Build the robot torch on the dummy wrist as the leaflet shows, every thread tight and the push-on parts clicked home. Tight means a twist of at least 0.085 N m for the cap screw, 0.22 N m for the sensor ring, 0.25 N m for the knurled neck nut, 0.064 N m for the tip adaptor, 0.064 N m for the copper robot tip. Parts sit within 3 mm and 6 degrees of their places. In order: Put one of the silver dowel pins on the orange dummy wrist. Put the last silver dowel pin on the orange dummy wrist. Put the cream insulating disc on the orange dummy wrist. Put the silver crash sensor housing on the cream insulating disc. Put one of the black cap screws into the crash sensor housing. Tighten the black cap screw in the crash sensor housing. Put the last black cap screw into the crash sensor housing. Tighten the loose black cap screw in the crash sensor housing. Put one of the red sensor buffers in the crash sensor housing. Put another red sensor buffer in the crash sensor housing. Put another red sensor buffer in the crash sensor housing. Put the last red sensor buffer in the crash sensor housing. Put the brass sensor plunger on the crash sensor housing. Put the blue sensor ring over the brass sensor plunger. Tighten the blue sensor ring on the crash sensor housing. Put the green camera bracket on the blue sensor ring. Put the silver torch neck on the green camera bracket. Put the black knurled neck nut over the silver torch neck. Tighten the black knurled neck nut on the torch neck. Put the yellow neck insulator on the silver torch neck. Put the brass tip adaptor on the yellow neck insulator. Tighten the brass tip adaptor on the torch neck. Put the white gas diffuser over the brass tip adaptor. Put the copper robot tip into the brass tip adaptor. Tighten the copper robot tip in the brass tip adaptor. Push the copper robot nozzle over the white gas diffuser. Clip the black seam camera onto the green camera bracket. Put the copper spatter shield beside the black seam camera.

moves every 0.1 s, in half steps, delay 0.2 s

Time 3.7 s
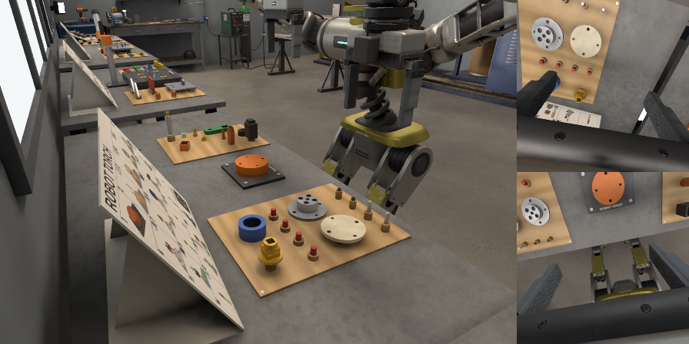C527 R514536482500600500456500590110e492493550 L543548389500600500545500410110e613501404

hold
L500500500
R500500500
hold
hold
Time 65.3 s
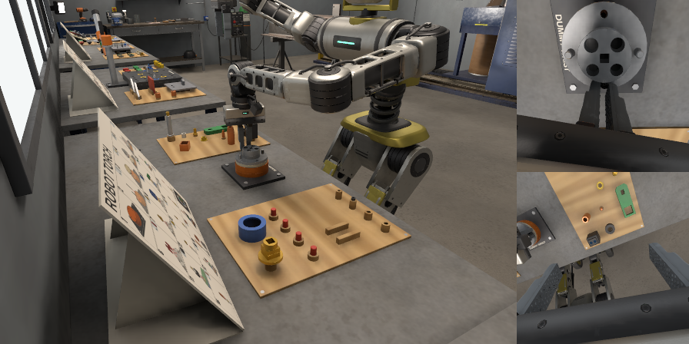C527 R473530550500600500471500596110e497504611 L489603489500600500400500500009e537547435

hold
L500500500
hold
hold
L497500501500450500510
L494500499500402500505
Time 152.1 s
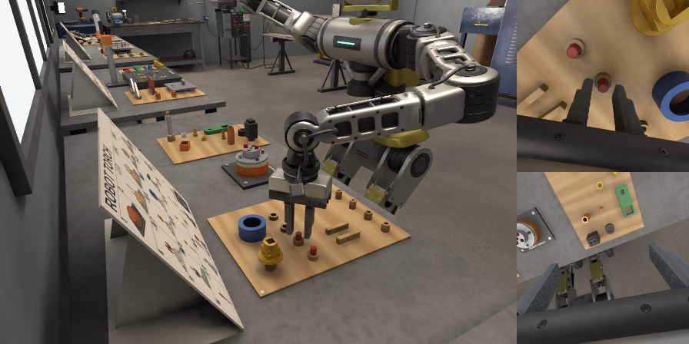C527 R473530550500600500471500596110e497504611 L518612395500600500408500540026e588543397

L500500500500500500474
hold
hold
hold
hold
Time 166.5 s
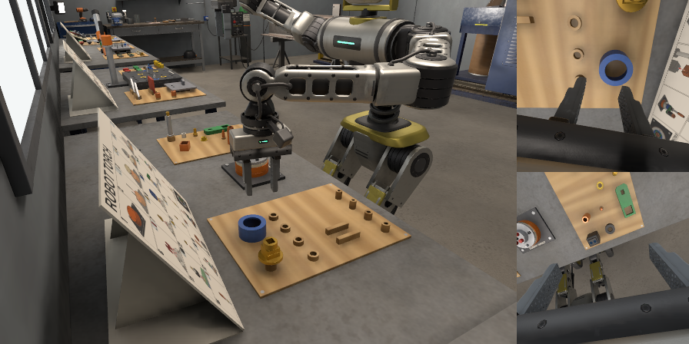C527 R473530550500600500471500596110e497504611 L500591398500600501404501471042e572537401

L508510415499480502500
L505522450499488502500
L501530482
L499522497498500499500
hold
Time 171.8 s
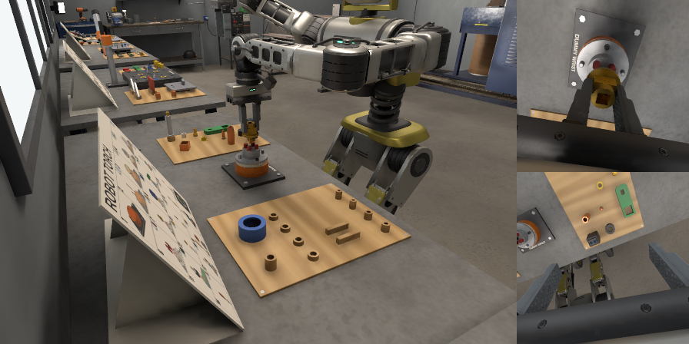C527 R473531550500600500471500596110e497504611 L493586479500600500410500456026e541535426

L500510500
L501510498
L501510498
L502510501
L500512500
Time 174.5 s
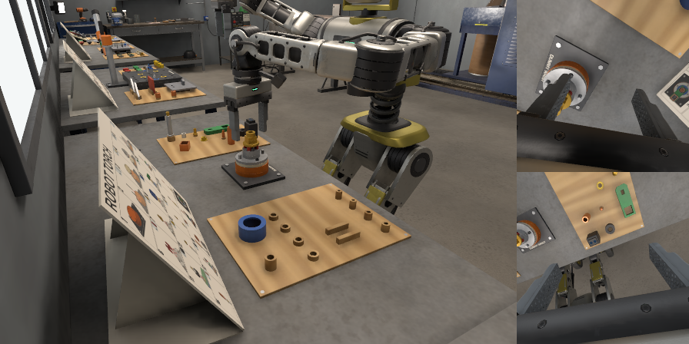C527 R473530550500600500471500596110e497504611 L494581448500600501431501428078e557534410

L501524386498462499500e535506478
L500526388499462502500e529500481
L501532391499462502500
L501540400498464499500
L499556427498476499500
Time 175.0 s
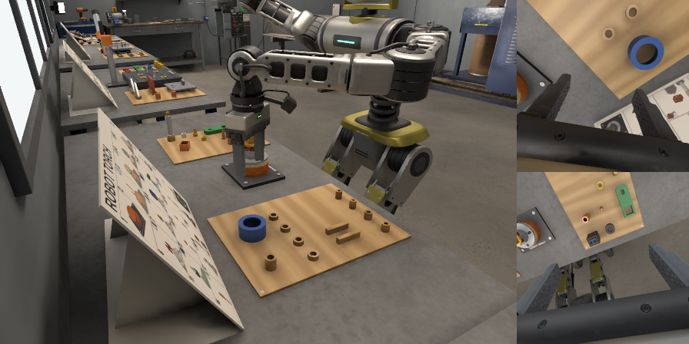C527 R473531550500600500471500596110e497504611 L494588417500600501461501408078e566536404

L499568456500488500500
L499560481
L500542496
L500522500
hold
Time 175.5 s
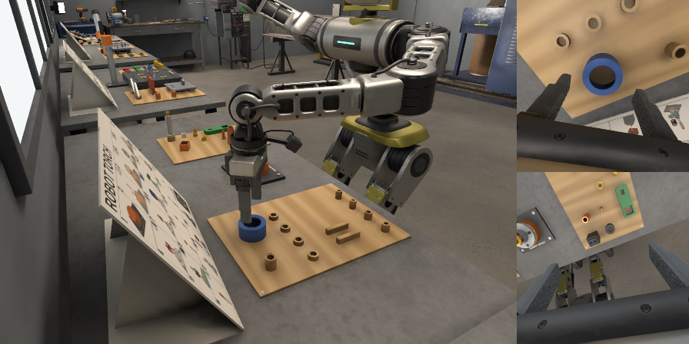C527 R473530550500600500471500596110e497504611 L494603402500600501476501403078e566542405

hold
hold
L499516502
L501534503
L501542503
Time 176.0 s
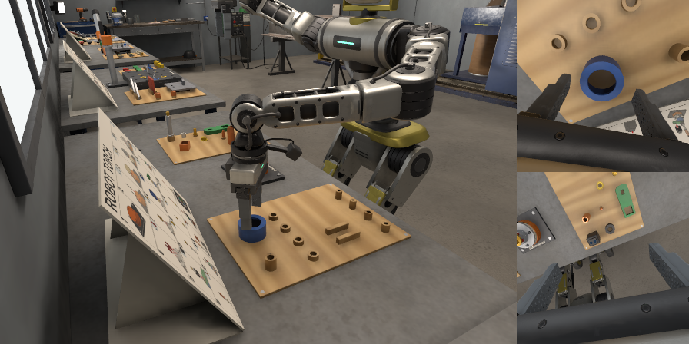C527 R473530550500600500471500596110e497504611 L494606402500600501476501403078e566543405

L499534502497500501500
L499520502
L502506501500500500500
hold
hold
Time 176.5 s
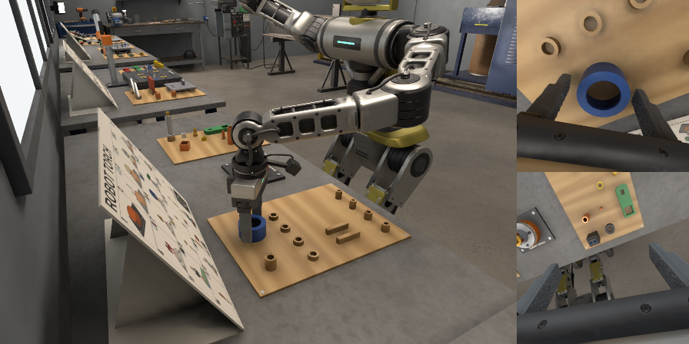C527 R473531550500600500471500596110e497504611 L494613403500600500476500403078e565547406

L500500500500500500460
L500500500500500500460
L500500500500500500460
L500500500500500500490
L500500500500500500490
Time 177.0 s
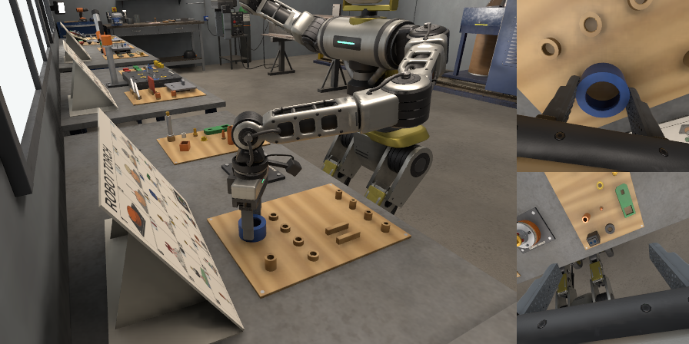C527 R473530550500600500471500596110e497504611 L494613403500600500476500403057e565547406

L498500499500500500490
hold
L500500500
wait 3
L500484509500494500500
L500468521500484500500
L499460543500466500500e500478496
L499460568500448500500
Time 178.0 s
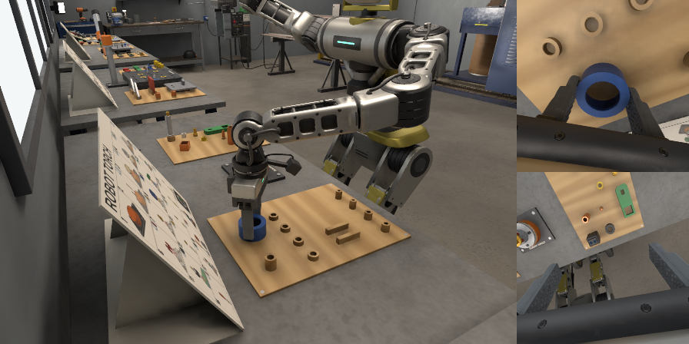C527 R473531550500600500471500596110e497504611 L494611404500600500480500402057e566546406

L501456590500434500500
L501452601502424501500
L499448605503420499500
L498448606503420499500
L500448607501418498500e465480522
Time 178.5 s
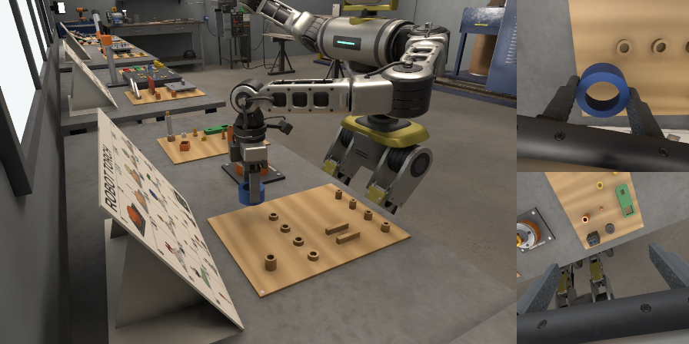C527 R473530550500600500471500596110e497504611 L494599426499600499536500407057e563542407

L501448606501418498500e457474529
L499448605500418500500
L499450605502418501500
L499450605502420501500
L501452601501422498500
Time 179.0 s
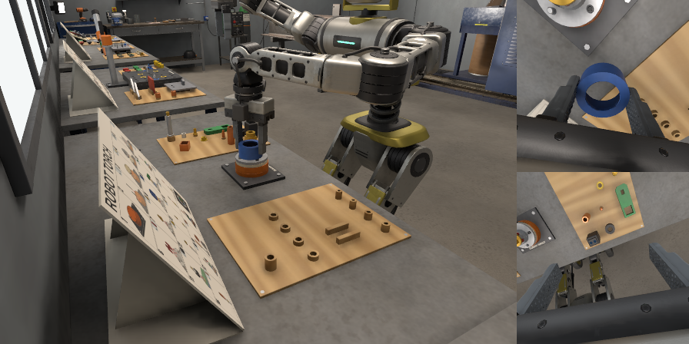C527 R473531550500600500471500596110e497504611 L493584455500600499591500458057e551536415

L500472587501430498500
L499494568500444500500
L501516539500468500500
L501528514
L499522502502498501500
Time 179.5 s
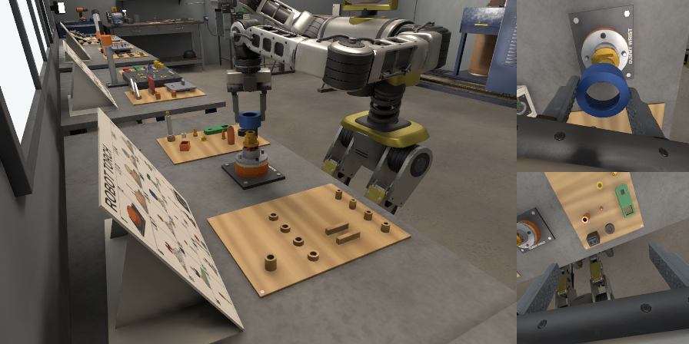C527 R473531550500600500471500596110e497504611 L493577478500600499598500518057e541535426

hold
hold
hold
L500504500e501494498
L502510501
L502522501
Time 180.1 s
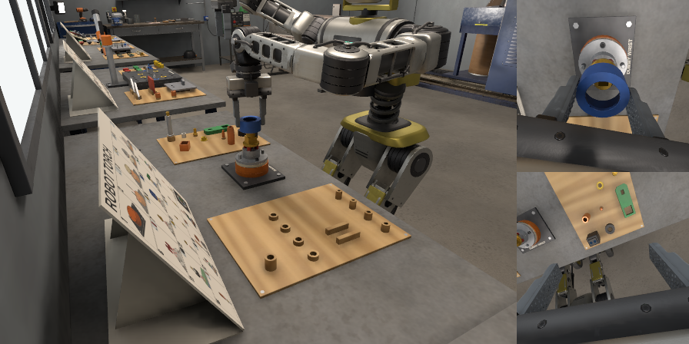C527 R473531550500600500471500596110e497504611 L493581479500600500598500520057e541536426

L500534500
L500544500
L500544500
L500534500
L500524500
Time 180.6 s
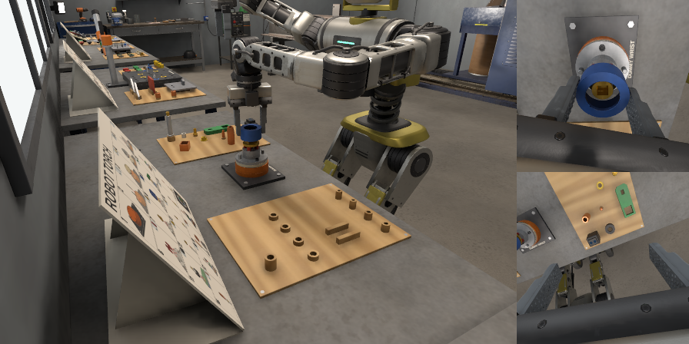C527 R473530550500600500471500596110e497504611 L493590479500600500598500520057e542540426

L500518500
L500514500
hold
hold
hold
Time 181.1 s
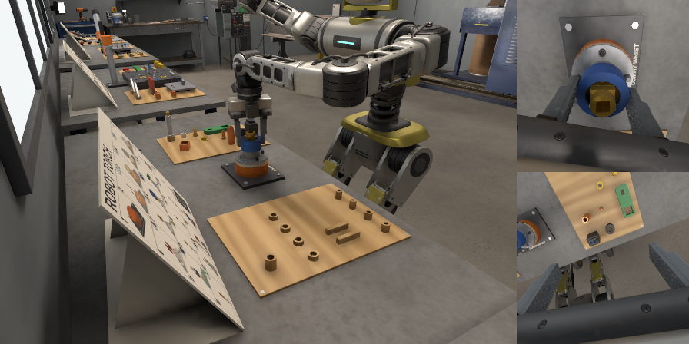C527 R473530550500600500471500596110e497504611 L493595479500600500598500520057e542543426

L500504500500550500500
L500504500500600500500
L500504500500618500500e498486499
L500504500500620500500
L500504500500620500500
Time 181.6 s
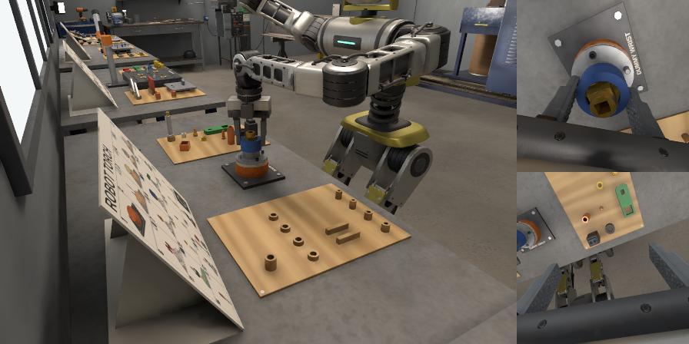C527 R473531550500600500471500596110e497504611 L493595479500600500593500463057e542541426

L500504500499620502500
L500502500499620502500
L500502500500620500500e502492496
L500502500500620500500
L500502500502618501500
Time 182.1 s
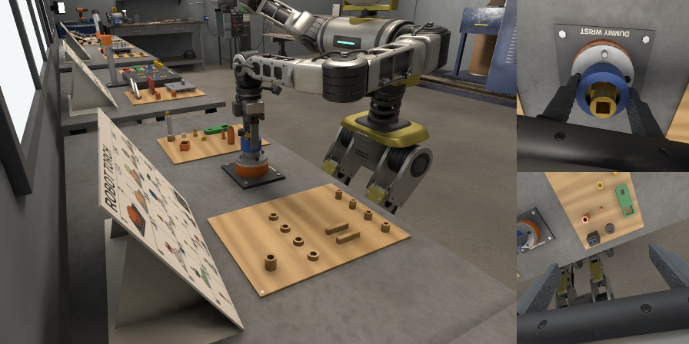C527 R473531550500600500471500596110e497504611 L493595479500600500506500400057e542540426

L500502500502618501500e502492496
L500502500502618501500
L499502502502618501500
L499502502502618501500
L499502502502618501500
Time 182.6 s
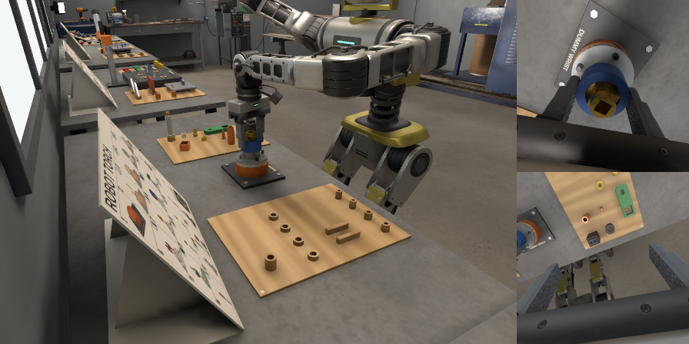C527 R473530550500600500471500596110e497504611 L493595479500600500413500451057e541538425

L499502502502618501500e501496498
L499502502502620501500
L499502502502620501500
L499502502502618501500e502492496
L500502500502618501500
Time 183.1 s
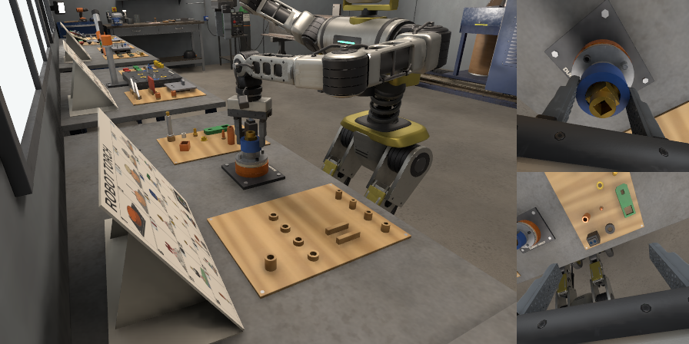C527 R473530550500600500471500596110e497504611 L493595479500600500418500557057e541538425

L502502501500618500500
L502502501500618500500
L502502501500618500500
L502502501500610500500e500496500
L502502501500570500500
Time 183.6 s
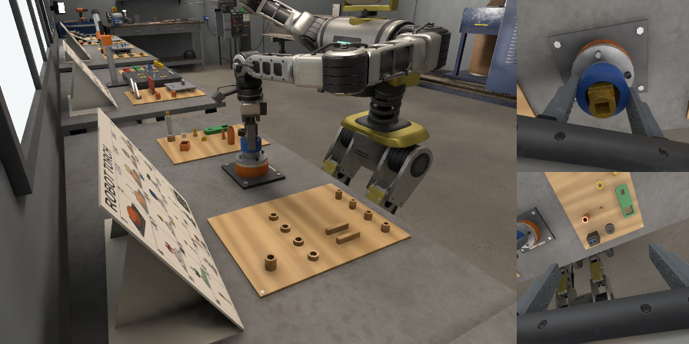C527 R473530550500600500471500596110e497504611 L493595479500600500515500599057e541537425

L500502500500518500510
L500502500500454500509
L500500500500404500500
L500498500500386500500e500502500
L500498500500382500500
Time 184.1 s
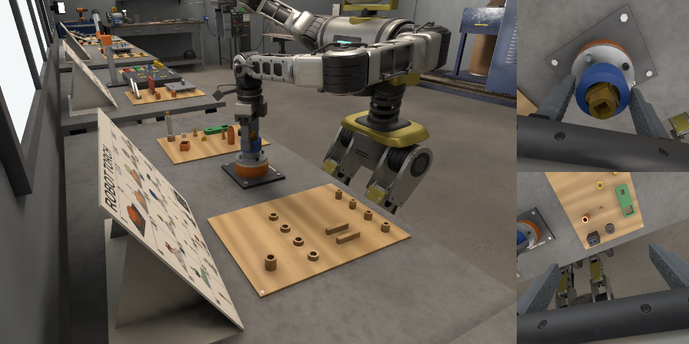C527 R473531550500600500471500596110e497504611 L493596479500600500509500600066e541537425

L500500500500382500500e501496498
L500500500500382500500
L500500500500382500500
L500500500500382500500
L500500500501382498500
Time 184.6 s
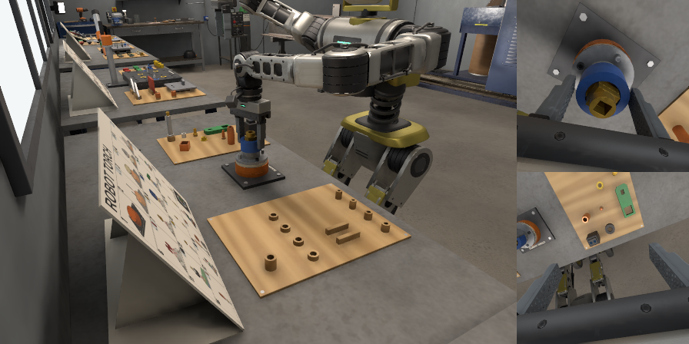C527 R473530550500600500471500596110e497504611 L493595479500600500415500552066e541537425

L500500500500382500500e500498500
L500500500500382500500
L500500500500382500500
L500500500500382500500
L500500500500382500500e499504502
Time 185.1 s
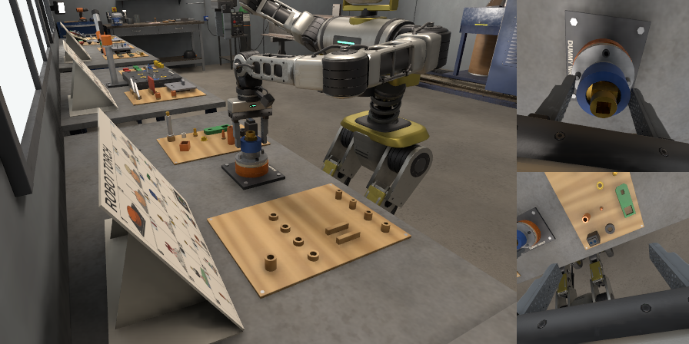C527 R473530550500600500471500596110e497504611 L493595479500600500416500446066e542538425

L500500500501382498500
L500500500500382500500
L500500500500382500500e500502500
L500500500500382500500
L500500500500382500500
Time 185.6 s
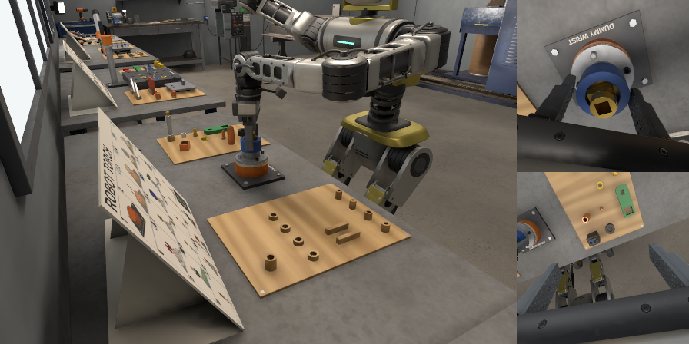C527 R473531550500600500471500596110e497504611 L493595479500600500512500401066e542540426

L500500500502382501500e500504500
L500500500500382500500
L500500500500382500500
L500500500500382500500
L500500500500390500500e504506497
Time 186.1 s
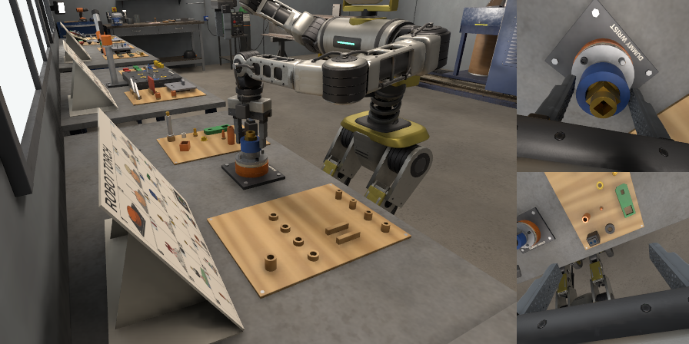C527 R473530550500600500471500596110e497504611 L493595479500600500595500467066e542542426

L500500500500430500500
L500500500500484500460
L500502500500546500460
L500500500500594500490
L500500500500616500490e498488499
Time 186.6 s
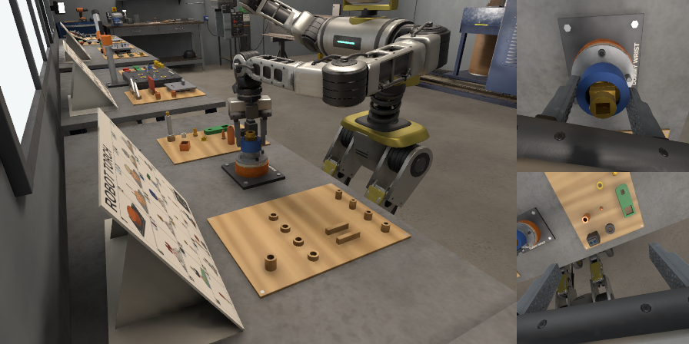C527 R473531550500600500471500596110e497504611 L493595479500600500600500505058e542542426

L500500500500618500490
L500502500500618500500
L500502500500618500500
L500502500500618500500e501492498
L500502500500620500500
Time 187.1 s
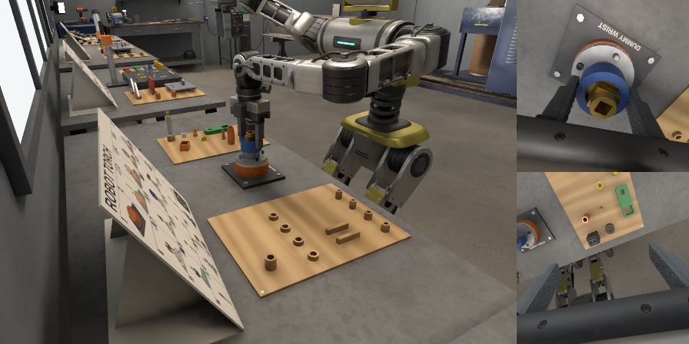C527 R473530550500600500471500596110e497504611 L493595479500600500549500413058e542541426

L500502500500620500500
L500502500500618500500
L500502500500618500500e501492498
L500502500500618500500
L500502500500618500500
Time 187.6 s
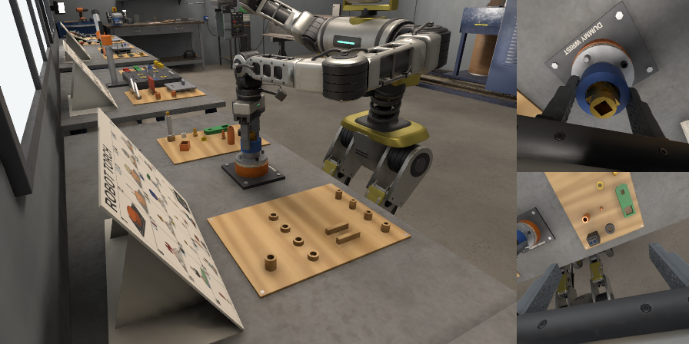C527 R473530550500600500471500596110e497504611 L493595479500600500443500418058e542539426

L500502500500618500500
L500502500500618500500e502494496
L500502500500618500500
L500502500500618500500
L500502500500618500500
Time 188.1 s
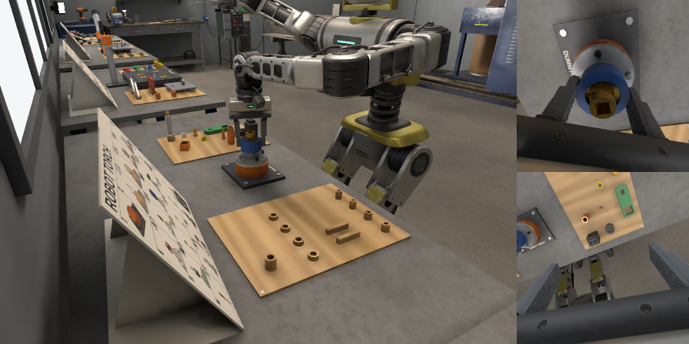C527 R473531550500600500471500596110e497504611 L493595479500600500401500515058e541538425

L500502500500620500500e501492498
L500502500502620501500
L500502500500618500500
L500502500500618500500
L500502500502618501500e501496498
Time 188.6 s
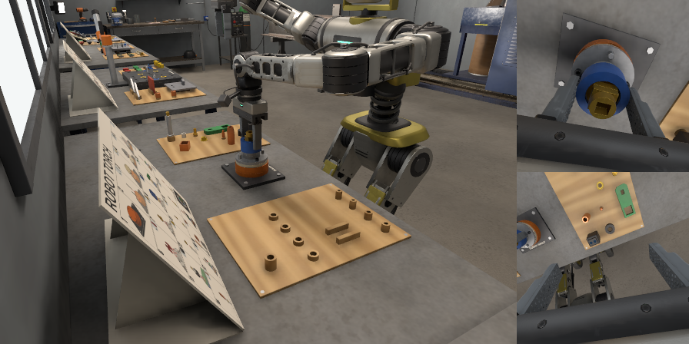C527 R473530550500600500471500596110e497504611 L493596479500600500471500596058e541537425

L500500500502610501500
L500500500500568500500
L500500500500524500500
hold
hold
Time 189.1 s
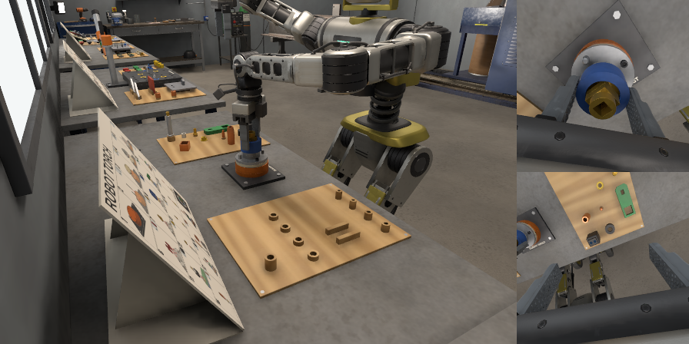C527 R473531550500600500471500596110e497504611 L493596479500600500544500590058e541536425

L500500500500450500510
L500500500500402500508
L500500500502384501500e501500498
L500502500500382500500
L500500500500382500500
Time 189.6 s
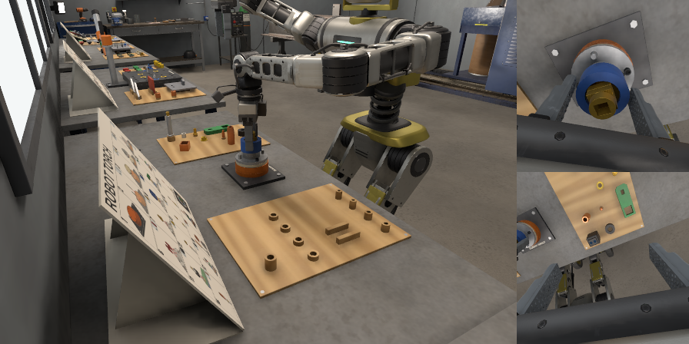C527 R473531550500600500471500596110e497504611 L493596479500600500487500599066e542537425

L500500500500382500500
L500500500501382498500e500500500
L500500500500382500500
L500500500500382500500
L502500501500382500500
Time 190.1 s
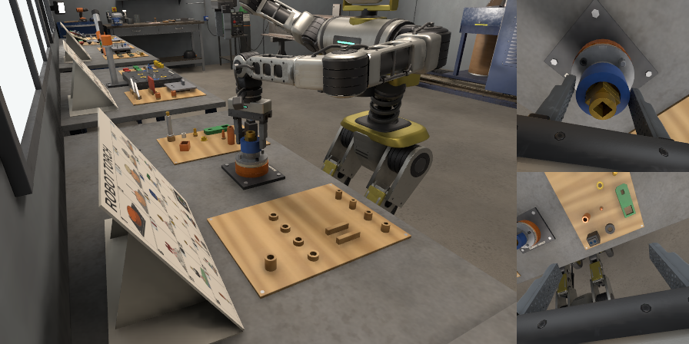C527 R473531550500600500471500596110e497504611 L493596479500600500405500532066e542537425

L500500500500382500500e500498500
L500500500500382500500
L500500500501382498500
L500500500501382498500
L500500500500382500500e500502500
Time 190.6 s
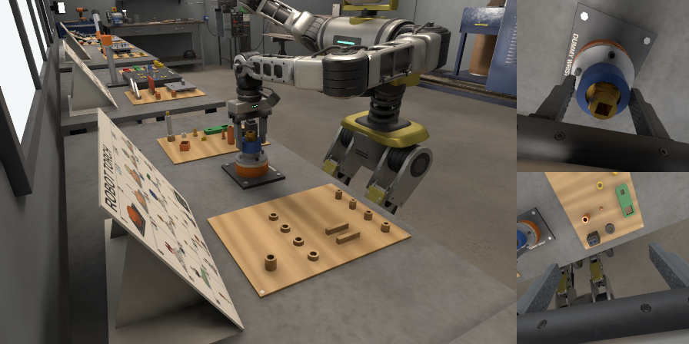C527 R473530550500600500471500596110e497504611 L493596479500600500430500429066e542539425

L500500500500382500500
L500500500500382500500
L500500500500380500500
L500500500500382500500e500502500
L500500500500382500500
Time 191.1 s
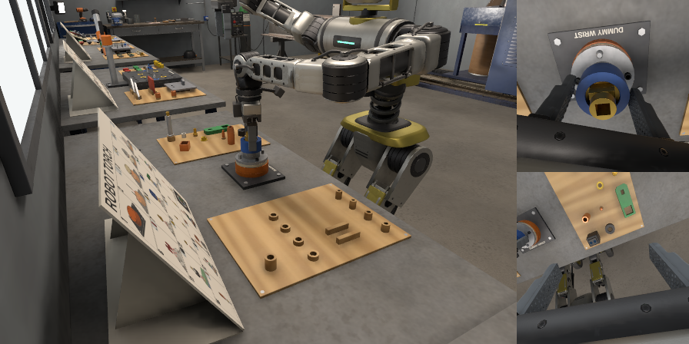C527 R473531550500600500471500596110e497504611 L493596479500600500534500406066e542541426

L500500500500382500500
L500500500500382500500
L500500500500382500500e500502500
L500500500502390501500
L500500500502432501500
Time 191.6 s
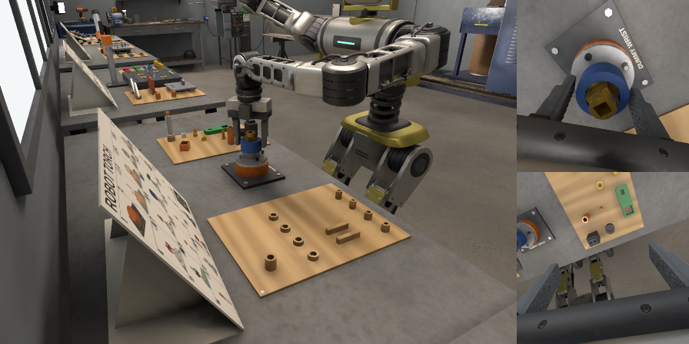C527 R473531550500600500471500596110e497504611 L493596479500600500599500490066e542542426

L500500500500484500460
L500500500500546500460
L500500500500594500460
L500500500500614500490e496490503
L500500500500618500490
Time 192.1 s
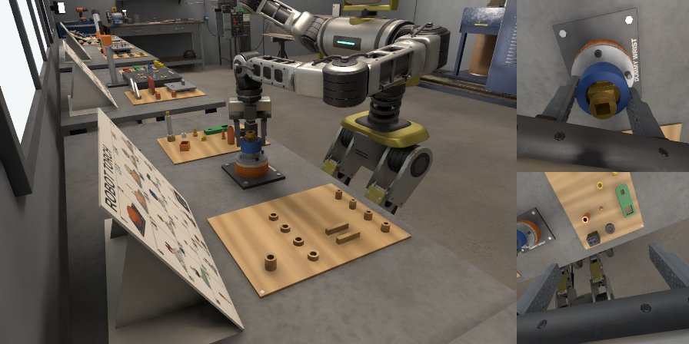C527 R473530550500600500471500596110e497504611 L493596479500600500599500484058e542542426

L500500500499620502490
L500500500499620502500
L500500500499618502500e497486501
L500500500500618500500
L500500500500618500500
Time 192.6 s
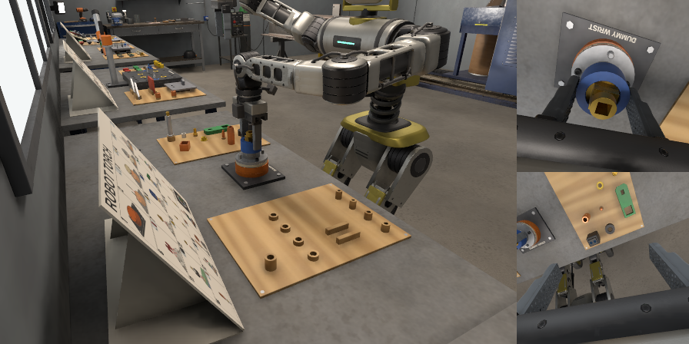C527 R473531550500600500471500596110e497504611 L493596479500600500529500404058e542540426

L500500500500618500500
L500500500500618500500
L500500500500618500500e501492498
L500500500500618500500
L500500500502620501500
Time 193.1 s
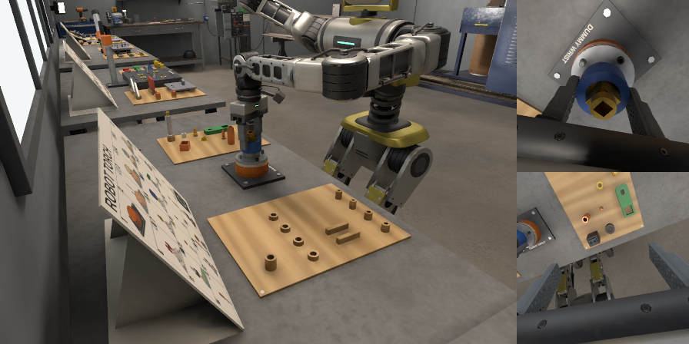C527 R473530550500600500471500596110e497504611 L493596479500600500426500432058e541539426

L500500500502620501500e502492496
L500500500500618500500
L500500500499618502500
L500500500499618502500
L500500500499618502500
